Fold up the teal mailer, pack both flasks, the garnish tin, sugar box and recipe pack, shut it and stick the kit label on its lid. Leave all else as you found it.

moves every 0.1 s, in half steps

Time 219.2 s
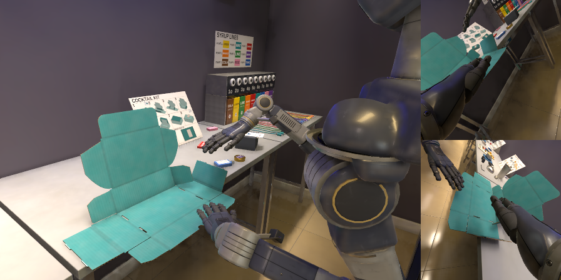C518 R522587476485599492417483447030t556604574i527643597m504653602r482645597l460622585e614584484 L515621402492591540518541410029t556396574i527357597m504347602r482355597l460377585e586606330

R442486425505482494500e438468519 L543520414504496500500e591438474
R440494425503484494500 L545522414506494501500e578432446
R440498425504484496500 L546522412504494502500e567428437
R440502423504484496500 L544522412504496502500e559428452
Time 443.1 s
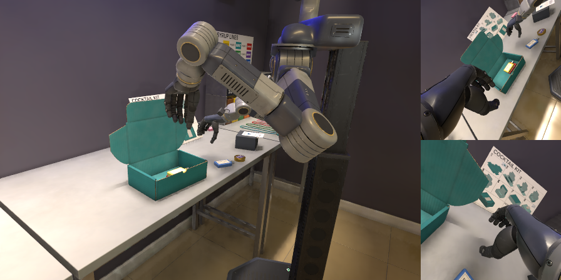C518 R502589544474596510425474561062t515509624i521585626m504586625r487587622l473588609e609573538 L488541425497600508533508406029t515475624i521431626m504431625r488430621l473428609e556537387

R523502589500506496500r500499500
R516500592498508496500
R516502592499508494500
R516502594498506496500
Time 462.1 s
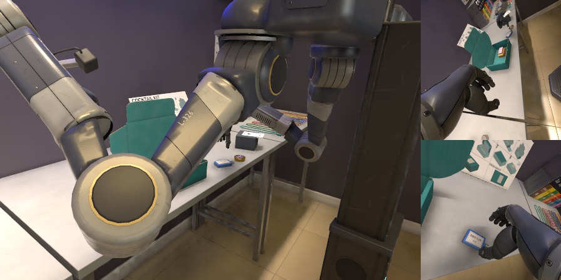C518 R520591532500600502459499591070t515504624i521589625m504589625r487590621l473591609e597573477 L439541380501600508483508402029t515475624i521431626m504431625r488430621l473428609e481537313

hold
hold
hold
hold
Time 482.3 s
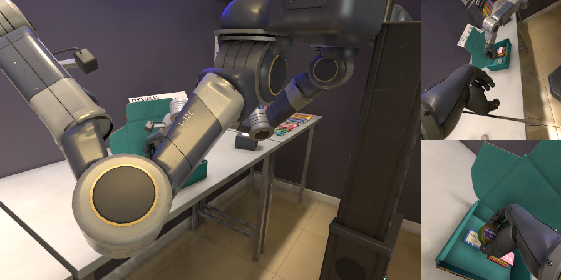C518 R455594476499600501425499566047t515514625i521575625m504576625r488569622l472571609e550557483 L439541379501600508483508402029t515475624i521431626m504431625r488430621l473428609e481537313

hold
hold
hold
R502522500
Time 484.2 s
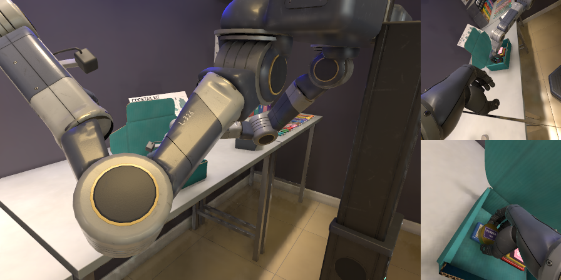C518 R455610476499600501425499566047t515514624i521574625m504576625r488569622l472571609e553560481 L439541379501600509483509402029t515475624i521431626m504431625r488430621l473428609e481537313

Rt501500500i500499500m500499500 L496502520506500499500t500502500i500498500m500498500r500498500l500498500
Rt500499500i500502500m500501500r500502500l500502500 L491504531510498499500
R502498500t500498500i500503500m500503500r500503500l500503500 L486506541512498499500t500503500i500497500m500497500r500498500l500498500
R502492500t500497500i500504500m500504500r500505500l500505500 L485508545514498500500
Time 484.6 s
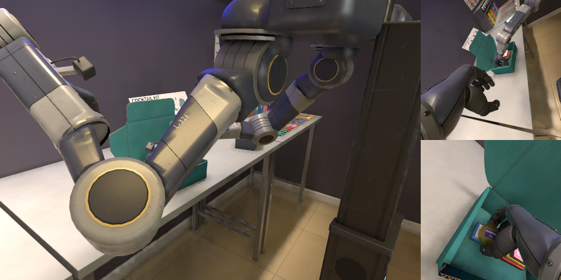C518 R456611476499600502426498567052t515511624i521577625m504578625r488571622l472573609e553560481 L436542387502599516484517403035t515478624i521428626m504428625r488428622l473426609e479539316

R502482500t500493500i500509500m500508500r500512500l500512500 L485508545514498500500t500503500i500498500m500497500r500498500l500498500
R502468500t500492500i500512500m500510500r500517500l500518499 L485506545514498498500r500498500
R504456502t500495500i500509500m500508500l500514499 L485506545516498498500t500502500i500498500m500498500r500497500l500497500
R504436502t500499500r500508499 L485506545516498500500
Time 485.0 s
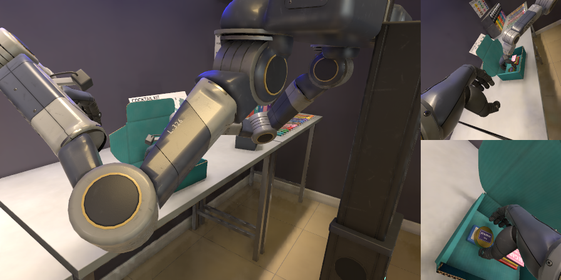C518 R456603477499600502426498567070t515503624i521589626m504589625r488588622l472592608e552559482 L432544397504596528486528405040t515480624i521426626m504425625r488425622l473423609e477543321

R510420505502496502500 L485506545514498500500t500502500i500498500m500498500r500498500l500498500
R525420513505492509500e519494528 L485506545514500500500
R540430524511488513500 L485508545514498500500t500503500i500497500m500498500r500498500l500498500
R549442531512484515500 L485506545514498500500
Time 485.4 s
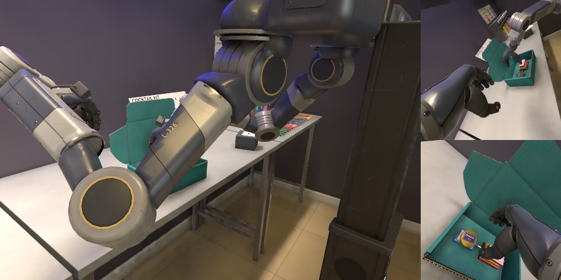C518 R461586481491599507421489561070t515504624i521589626m504589625r488590621l472592608e557559487 L428546407504593538487538408045t514483624i521423626m504423625r488423622l473421609e475546326

R551450534514482518500 L485506545514498500500t501503500i500497500m500498500r500497500l500497500
R552456540512480519500 L485506543516498500500m500498500r500498500
R551462550510480519500e590524508 L485508543516498500500t500502500i500498500m500497500r500497500l500498500
R550468558508480519500 L485508545514498498500t500502500m500498500
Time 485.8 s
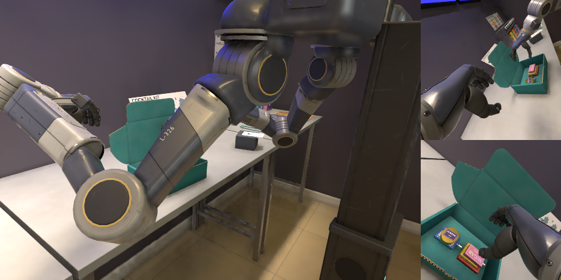C518 R471577491475596513416472547070t515504624i521589626m504589625r488590621l472592608e575565489 L424548417505588548488548413050t515485624i521421626m504420625r488420622l473418609e473550331

R549472564506478519500 L483506544514498498500t500503500i500498500m500498500r500498500l500498500
R549474568506476521500e589506499 L483508544514498500500t500502500
R549476570506478521500 L485508545514498500500t500502500i500497500m500498500r500498500l500497500
R549476572504478519500 L485506545514498500500m500498500
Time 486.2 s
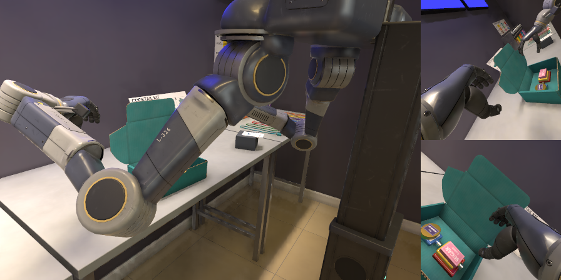C518 R480571505459590512415457531070t515504624i521589626m504589625r488590621l472592608e595567488 L420550428506582557490557419054t515488624i521418626m504419625r488418622l473415609e471552338

R549474570504478519500 L485508543514498500500t500503500i500498500m500497500r500497500l500498500
R547474567506478519500e578450539 L485508543514498500500t500502500m500498500r500498500
R545478563504478519500 L486506541514498500500t500502500i500498500m500498500r500498500l500498500
R544480561502482516500e559446532 L488506539514498500500t500502500
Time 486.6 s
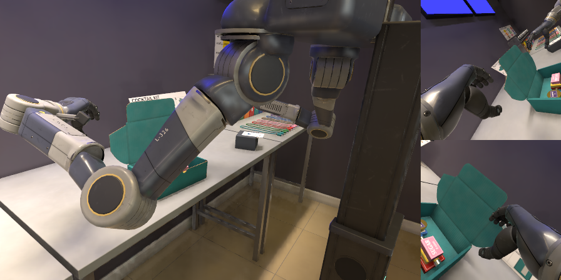C518 R489566520445583507418445515070t515504624i521589626m504589625r488590621l472592608e612557496 L416551437505575565492566425059t515490624i521416626m504416625r488415622l473413609e469554344

R542480559502484514500e533478508 L488506537512498499500m500499500r500499500
R536478558504482517500 L486506535512498499500t500502500i500498500m500498500r500498500l500499500
R530478560504478521500 L484508538514498498500
R518478560504478523500 L483510542514498498500t500502500i500497500m500497500r500497500l500498500
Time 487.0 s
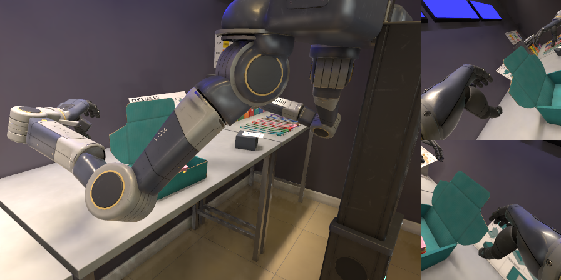C518 R496561533434575501425434503070t515504624i521589626m504589625r488590621l472592608e615556495 L412553446506568573494573432063t515492624i521414626m504414625r488414622l473411609e468555351

R494480558501480524500 L483508544514498500500t500502500m500498500r500498500l500499500
R476484554499480524500 L483508544514498500500t500503500i500498500m500498500r500498500l500499500
R464484552499482524500 L483508544514498498500l500499500
R465484547500484522500 L486506541514498500500t500502500i500498500m500498500r500498500l500498499
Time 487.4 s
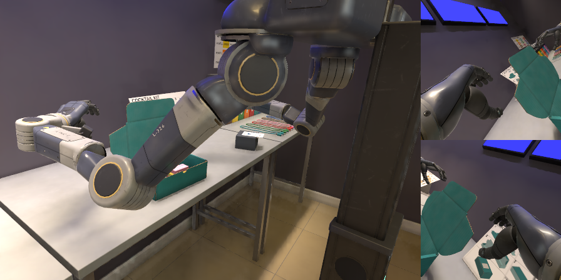C518 R490557545422562490438422493070t515504624i521589626m504589625r488590621l472592608e601556500 L408555457506560580495580440068t515495624i521412626m504412625r487411622l473410609e466555359

R472488535500488518500 L491504529510498499500
R484490522499492514500e459478524 L496502518508498499500
R493494509 L499500506
Ll499497499
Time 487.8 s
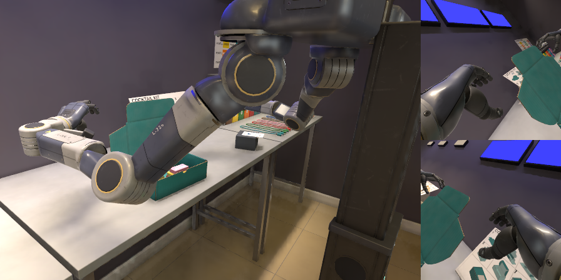C518 R486556549418556485445417490070t515504624i521589626m504589625r488590621l472592608e592552505 L407556461505556582496583444070t515495624i521410626m504411625r487410622l474412609e465555364

hold
L502498498
hold
hold
R500500496
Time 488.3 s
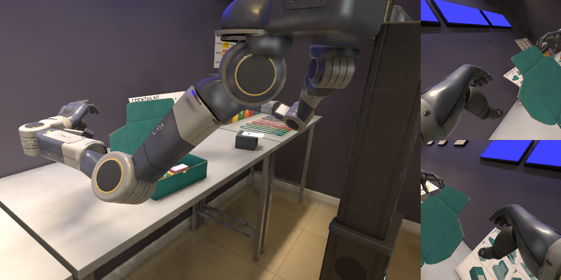C518 R486556549418556486445417491070t515504624i521589626m504589625r488590621l472592608e592552505 L407556461505556582496583444070t515496624i521410626m504411625r487410622l473411609e465555364

hold
hold
hold
R502502498 L502500498
R500510498e496510502 L502510498e499510506
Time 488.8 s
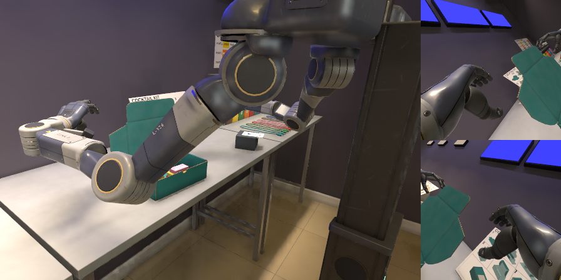C518 R486556549418556486445417491070t515504624i521589626m504589625r488590621l472592608e592552505 L407556461505556582496583444070t515496624i521410626m504411625r487410622l473411609e465555364

R500524496e496526502 L502524498e499526506
R502538498e496538500 L502538498e498538504
R502548498e494542499 L502548498e498540504
R500550498e494542499 L502552498e499540506
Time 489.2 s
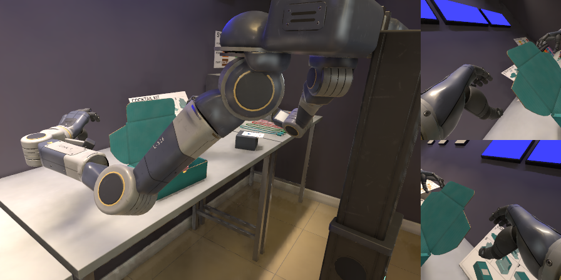C518 R486564549418556486445417491070t515504624i521589626m504589625r488590621l472592608e592560504 L407564461505556582496583444070t515496624i521410626m504411625r487410622l473411609e465563364

R502544498e496540502 L502544498e499540506
R502538498e498540502 L502536498e498538504
R502538498e498540502 L502536498e496538504
R502540498e496540502 L502540498e498538504
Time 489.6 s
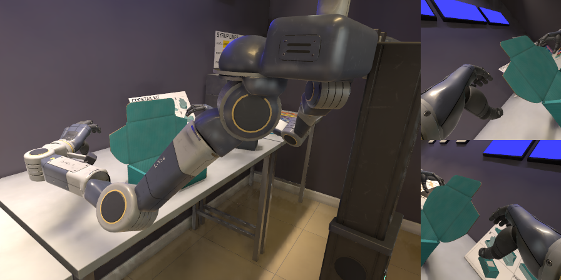C518 R486574549418556486445417491070t515504624i521589626m504589625r488590621l472592608e592569504 L407574461505556582496583444070t515496624i521410626m504411625r487410622l473411609e465572365

R502538498e498538502 L502540498e498538504
R502538498e498538502 L502538498e498538504
R502532498e498538502 L502532498e496536502
R502520498e500530504 L502520498e494530501
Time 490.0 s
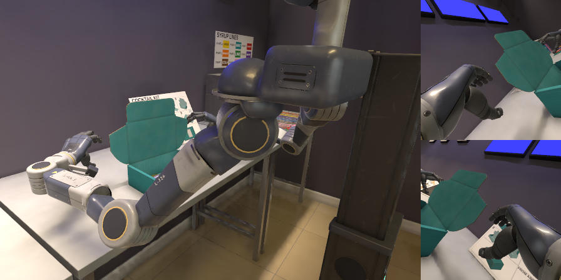C518 R486582549418556486445417491070t515504624i521589626m504589625r488590621l472592608e592578504 L407582461506556582496583444070t515496624i521410626m504411625r487410622l473411609e465581364

hold
hold
hold
L502500498
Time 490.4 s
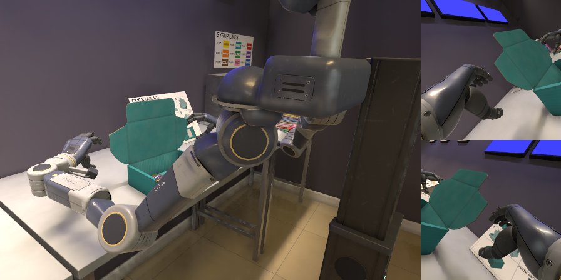C518 R486583549418556486445417491070t515504624i521589626m504589625r488590621l472592608e592580505 L407583460505556582496583444070t515496624i521410626m504411625r487410622l473411609e465583364

hold
R498498498 L502500500
R496498496500500504500 L504500502502500500500
R493498491499500508500 L507500507506500501500
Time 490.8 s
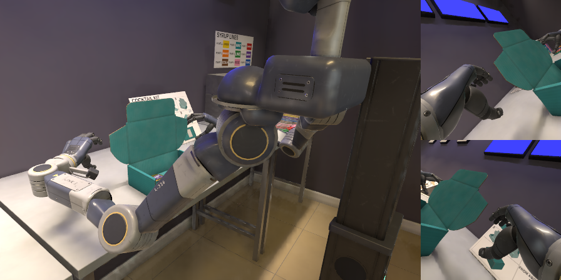C518 R485583549417554486447416491070t515504624i521589626m504589625r488590621l472592608e592580505 L407583461505555583496583445070t515496624i521410626m504411625r487410622l473411609e465583365

R489500489499500510500 L509500511510500501500
R485500486499500510500 L511500513512500499500
R482500484499500512500 L514500516512500499500
R482500482499500510500 L516500518512500499500
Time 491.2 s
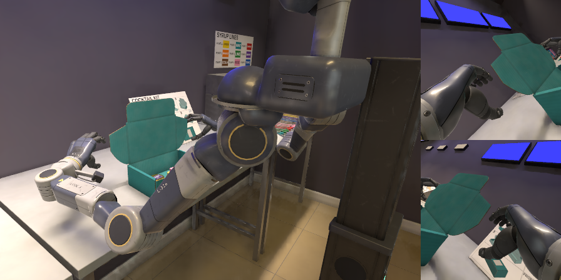C518 R481583546413547485454412492070t515504624i521589626m504589625r488590621l472592608e589583502 L410583465506548588496588452070t515496624i521410626m504411625r487410622l473411609e467585367

R484498482499498506500 L514498516
R490496483 L515498512
R494498481 L519498508
R502500478 L522498502
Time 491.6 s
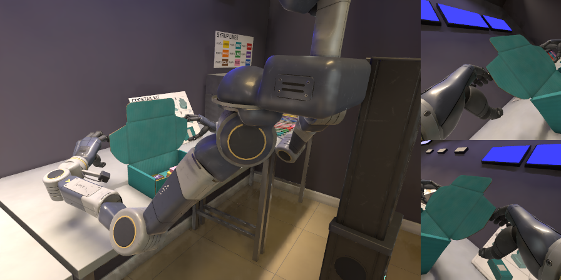C518 R479583542412546484455411491070t515504624i521589626m504589625r488590621l472592608e587584501 L413583468506546588496589454070t515496624i521410626m504411625r487410622l473411609e469587368

R512500479 L521498490
R520498480 L522498482
R522498480e523510488 L522498480
R520498482 L522500482
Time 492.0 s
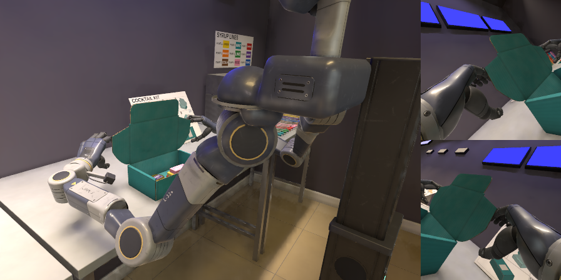C518 R483583538413546484455411491070t515504624i521589626m504589625r488590621l472592608e592587498 L417583464505546588496589454070t515496624i521410626m504411625r487410622l473411609e473590365

R514500483 L518500486i500501499
R512500485500502500500 L513500489500498500500
R512500485500508500500 L513500491500492500500
R512500483500514500500 L519500490500488500500i500499500
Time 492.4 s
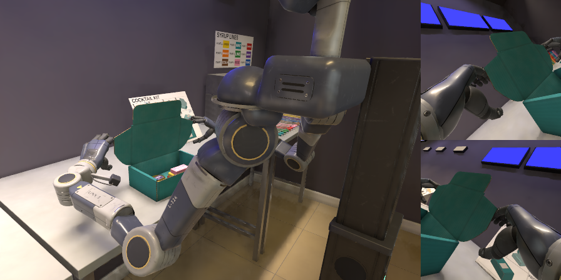C518 R485583536412546488455411494070t515504624i521589626m504589625r488590621l472592608e595590494 L420583462502546589499589454070t515496624i521412625m504411625r487410622l473411609e477593363

R512502481502518500500 L521500488500484500500
R513502477502518500500 L525502491500482502500
R513500475500516500500 L525502491500482502500
R509500473500516500500e517522458 L527502493500484500500
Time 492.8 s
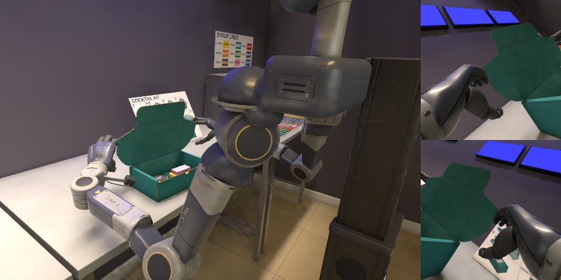C518 R488583532411546500454411500070t515504624i520589626m504589625r488590621l472592608e599596484 L424584460490546588505589454070t515496624i520411625m504411625r487410622l473411609e487599360

R507502471502518500500 L528502497500484500500
R503500472502514498500 L528500501500486502500
R498500480502506498500 Li503499501
R495500487i503500500 L512500505
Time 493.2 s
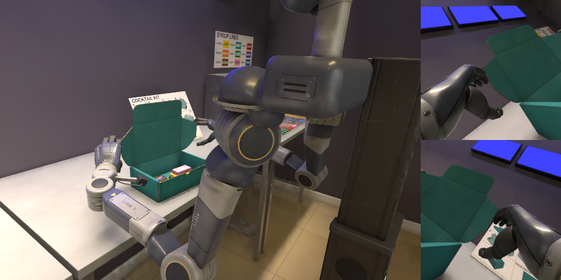C518 R489583529411545508455411504070t515504624i520589625m504589625r488590621l472592608e601600476 L427584459483545587509589456070t515496624i520410625m504411625r487410622l473411609e496603360

L506502505498500502500
Li502501500
Li502502500
R497502492 L508502503
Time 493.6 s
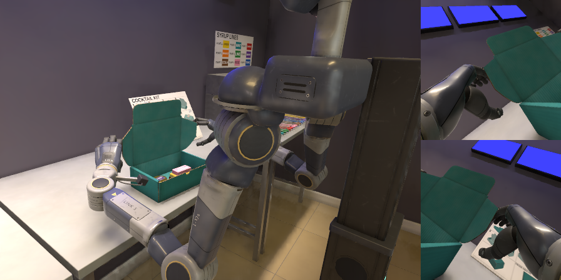C518 R489583529411545508455411504070t515504624i521589625m504589625r488590621l472592608e601600476 L427583459483545587509589456070t515496624i521410625m504411625r487410622l473411609e496603360

R500502486502500498500 L514502501498500502500
R500504480502502498500 L520504500498498502500
R499504476502504498500 L522504500498496502500
R499502474502504498500i502500500 L524504503498494502500i501502500
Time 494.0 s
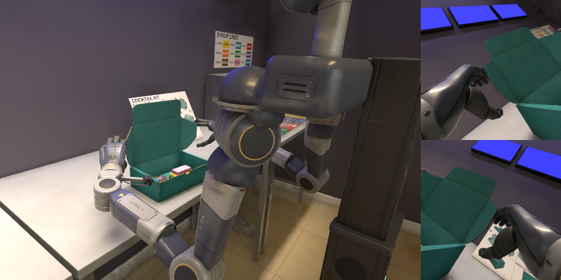C518 R489583525411545510455411505070t515504624i521590625m504589625r488590621l472592608e602602472 L431584459480546587510589456070t515496624i522410625m504411625r487410622l473411609e500604360

R499502476502504498500 L524502505498496502500i500502500
R496502477 L522502504
R496502479500500498500 L518502504
R496502479500498498500i500500499 L518502504498502502500
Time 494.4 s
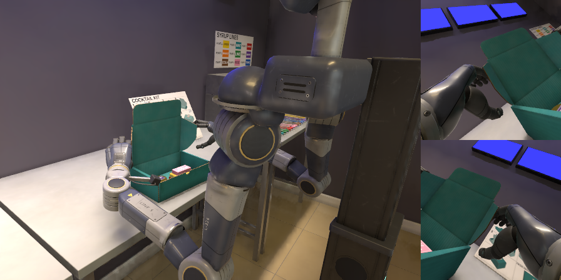C518 R489584521412545511455411506070t515504624i522589625m504589625r488590621l472592608e601603467 L435584460479546586510589455069t515496624i521412625m504411625r487410622l473411609e505605361

R498502484500496498500i499500500 L516500502500504502500
R500500486502494500500e505496507 L514500501500504500500i500499500
R499500488502494500500 L512500501500506500500
R499500490500494498500 L512500503500508502500
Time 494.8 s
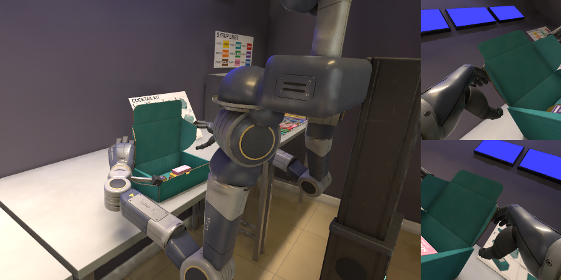C518 R489584519411545508455411504070t515504624i520588625m504589625r488590621l472592608e602603467 L437584460482546587509589455069t515496624i520412625m504411625r487410622l473411609e506605361

R497500488500492498500 L512500503498508502500i501498500
R495500487502492500500 L512500505498508500500
R495500487502492500500i502502500 L511500507500508500500i502497500
R495500489500492500500 L511500507500508500500
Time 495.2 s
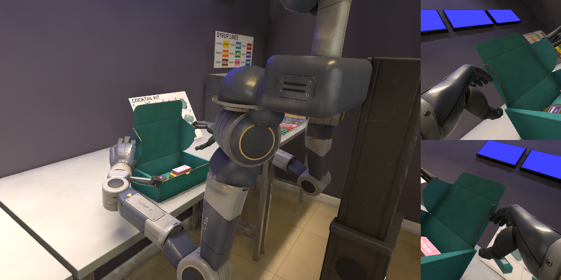C518 R488584517411545504455411502070t515504624i520588625m504589625r488590621l472592608e602603469 L439584461486546588507589455069t515496624i520412625m504411625r487410622l473410609e504605360

R495500489500492498500i503502500 L511498507500508502500i503497500
R495500489502492498500 L510498505500506502500i503497500
R493500487502492500500i503503500 L510498505500506500500i503496500
R495500489 L510498505500506500500i503496500
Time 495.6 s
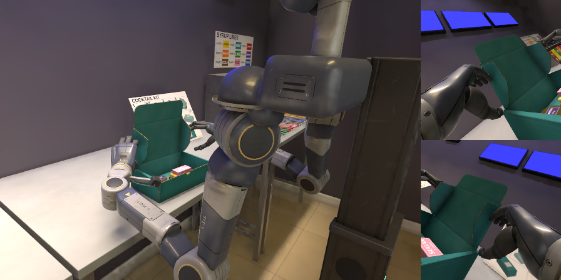C518 R487584516411545500455411500070t515504624i521589625m504589625r488590621l472592608e602602471 L440584462490546588505589454069t515496624i521412626m504411625r487410622l473410609e503604360

R497498492
Li503496500
hold
Ri502503500 Li502496499
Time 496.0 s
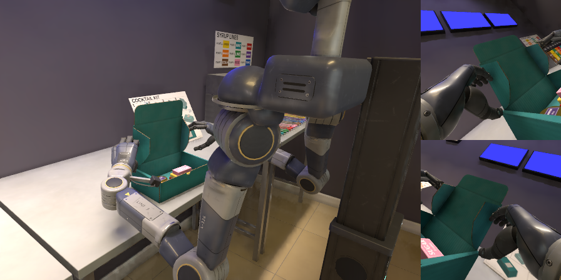C518 R487584516411545500455411500070t515504624i521589625m504589625r488590621l472592608e602602471 L440584462490546588504589454070t515496624i522411626m504411625r487410622l473410609e502604360

Li501496499
R503500494500496498500i502503500 L506500499
R509502491500494498500 L511502493498502500500
R513506487500494498500 L515504488496502500500
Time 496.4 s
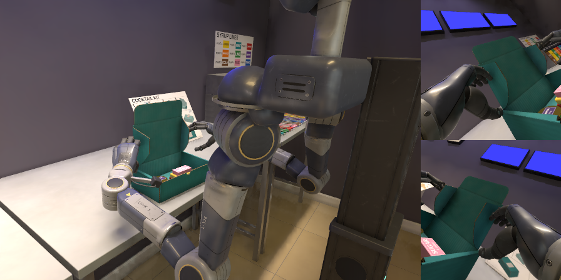C518 R488584515411546498454411499071t515504624i522590625m504589625r488590621l472592608e602602471 L441585461491547588504588454071t515496624i522409625m504411625r487410622l473410609e503604360

R516506486500494496500 L516506486
R516506486i501501500 L516506486498504502500i500499501
R516508486500496498500 L516508486498504502500
R518510484500496498500 L516510486496504500500i500500501
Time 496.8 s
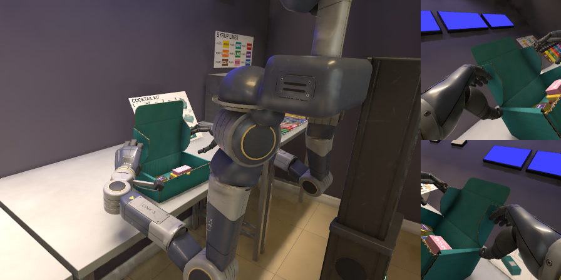C518 R491586512412547495453412498071t515504624i522591625m504589625r488590621l472592608e603603467 L445587458492548587503588452072t515496624i521408626m504411625r487410622l473410609e507605360

R520512484500496496500i500499500 L516512484496504500500i500501500
R518512486500496496500e509502491 L516510484498504500500i500502500
R515512488500496496500i499499500 L514512485498504500500i500502500
R513512489500496496500 L511512489496504500500
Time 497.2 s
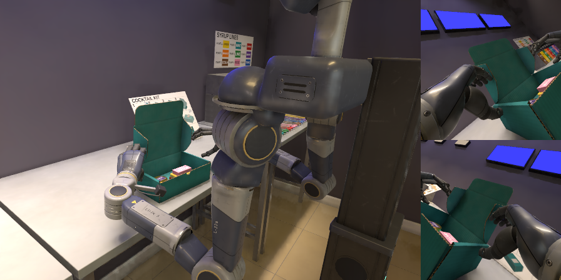C518 R495589509413550493450413496071t515504624i521590625m504589625r488590621l472592608e604604464 L448590455495550587502587450070t515496624i521410626m504411625r487410622l473410609e511606361

R511514489500496498500i500499500 L511514489496504500500i500501500
R511514491502496498500i500499500 L511514489496504500500
R511516491502496496500 L507514489498504500500
R509514493500496496500 L507512491498504500500
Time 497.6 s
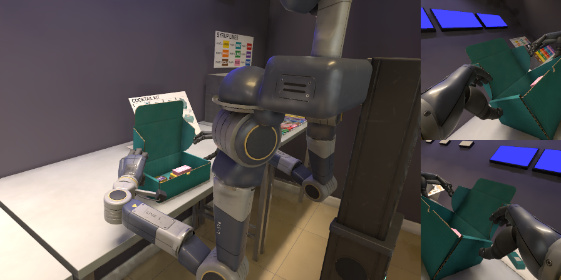C518 R497593507415551491449414494070t515504624i521589625m504589625r488590621l472592608e604604461 L449593453498552586501586448070t515496624i521411626m504410625r487410622l473410609e513606362

hold
R502500498
hold
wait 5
R510494497r500501501 L492496483
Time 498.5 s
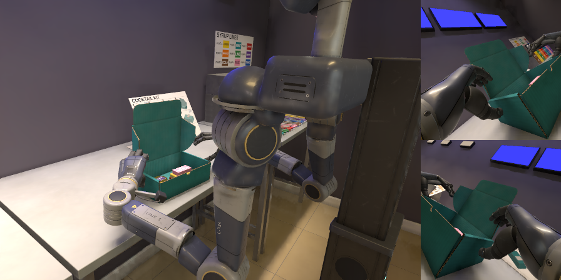C518 R497593507415552491448415494070t515504624i521589625m504589625r487590621l472592608e604604461 L450593453498552585501585448070t515496624i521411626m504410625r487410622l473410609e514606362

R518488498 L481494470t500499500i500499500r500501500l499499500
R527478495500502500500 L470490459499504494500i500501500m500501500
R529470491500504498500 L462484458497506488500t500498500i500502500m500502500r500502500l499500500
R522464484501506494500r500499499 L467480474494508479500t500495500i500501500m500501500l500501500
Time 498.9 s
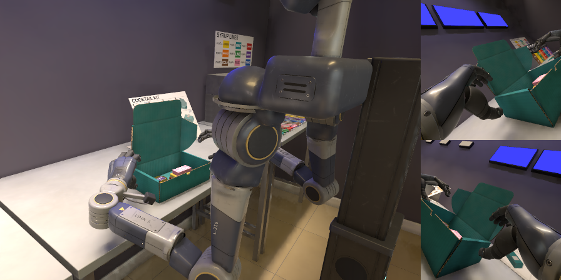C518 R502589506415552492448415495070t515504624i521589625m504589625r487591622l472592608e603605456 L444591445502553585503585447068t515495624i521411626m504411625r487411622l472410609e508605359

R510460481499510490500 L478480496493512473500t500498500i500502500m500503500r500502500l500502500
R498458480499514490500e475506471 L485480506495512473500t500496500m500501500
R490460479499514490500 L487482509495512473500t500490500i500505500m500503500r500503500l500502500
R488462479499514490500e483502486 L487480509495512473500t500499500i500499500m500501500r500502500
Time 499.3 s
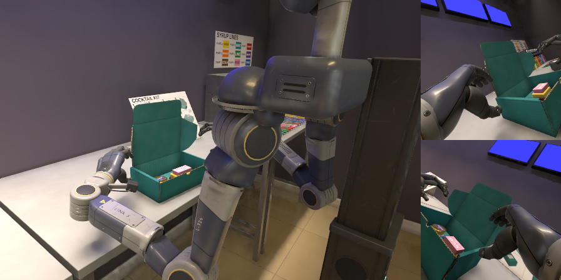C518 R502581503419559499441419501070t515504624i521589625m504589625r488590621l472592608e599606450 L440587446521555581515580442060t515489624i521414626m504413625r488414622l472412609e496602355

R488462479501514490500 L487480509493512473500t500494500i500503500m500503500r500503500l500502500
R488462481501516490500 L487480509493512473500t500503500
R488464481499516490500 L487480509495510473500t500501500m500503500r500502500l500502500
R488464481499514490500 L487482509495510473500t500499500i500500499m500501500
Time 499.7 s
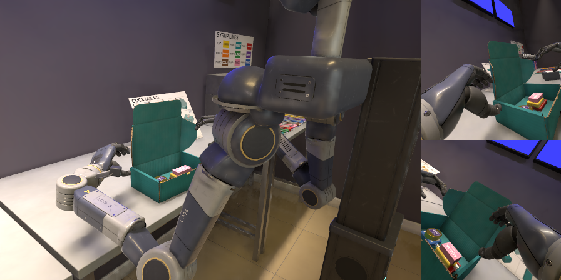C518 R499573499425565508435424508070t515504624i521589625m504589625r488590621l472592608e599606452 L437583448539552576526573437056t515488624i521417626m504416625r488417622l473414609e485597354

R488464479499514490500 L487482509493512473500t500499500i500503500m500503500r500502500l500502500
R484464478499516490500 L487482509493512473500t500496500i500502500m500501500r500502500
R480466480499516490500 L487482509495512473500t500499500i500503500m500503500r500503500l500503500
R476470477499516492500 L487482509495512471500t500496500i500502500m500501500l500502500
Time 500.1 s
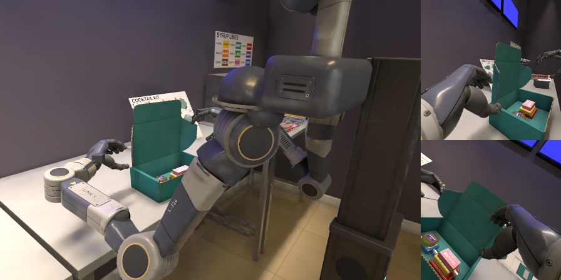C518 R495566495432571516430430516070t515504624i521589625m504589625r488590621l472592608e601603467 L434580449557545569534563430051t515485624i521419625m504419625r488419622l473417609e476591356

R474472477497516494500 L487482509493510473500t501491499i500505500m500503500r500503500l500503500
R470474477497516492500 L487482509493512473500t500498500i500501500m500501500
R468476476497516492500 L489482509495512473500t500494499i500505499m500504499r500502500l500502500
R468476476497516494500 L489482509495512473500t499504501i500501500m500503500
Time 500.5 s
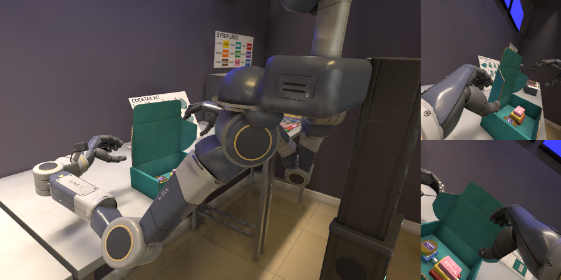C518 R489561490439576522428435526070t515504624i521589625m504589625r488590621l472592608e590598482 L432576451571535561540552424043t515480624i521423625m504421625r488422622l473420609e468585359

R468476476497518494500 L489484509493512473500t500502500i500502500m500503500r500503500l500502500
R466476476497518492500 L489482509493512473500t500499500m500501500r500502500
R466476476497516492500 L489484511495510473500t500499500i500502500m500503500r500503500l500503500
R468478476497516494500 L488484519495510473500t500496500m500501500
